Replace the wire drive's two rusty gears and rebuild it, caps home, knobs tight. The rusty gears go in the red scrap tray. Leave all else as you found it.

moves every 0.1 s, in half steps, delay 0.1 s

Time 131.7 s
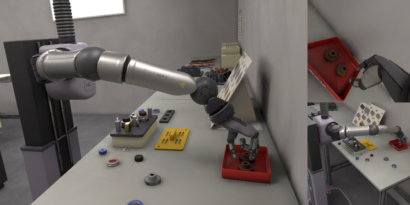C514 R549573397500600501595501469015t513520604i513559605m506536557r492535551e455510417

R435498389500532500500m500500504r500499504
R435506389500532500500
R436512391499532502500
R443520409499528502500
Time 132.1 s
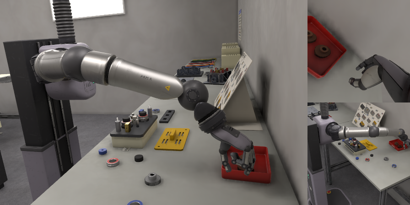C514 R538573378500600502588501452016t512520604i513560605m506536562r492533555e449510413

R456524429500524500500
R472518459498514499500
R486510481
hold
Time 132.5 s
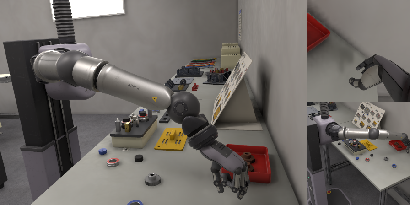C514 R532577367500600502581501442016t512520604i513560605m506536562r492533555e448512411

hold
hold
B499500500
B493503500
B482508500
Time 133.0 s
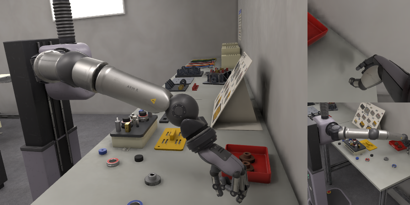C514 R531577366500600501581501441016t512520604i513560605m506536562r492533555e447513412

B469514500
B458519500
B449523500
B443525500
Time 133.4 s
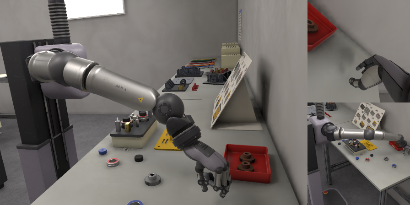C514 R520577376500600501581500441016t512520604i513560605m506536562r492533555e433512423

B441526500
B443525500
B448523500
B455519500
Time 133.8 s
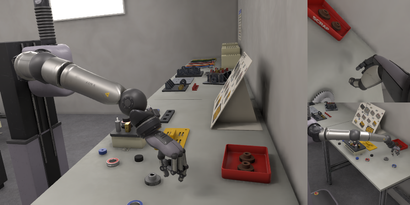C514 R499577393500600501581500441016t512520604i513560605m506536562r492533555e413513440

B466515500
B479510500
B491504500
hold
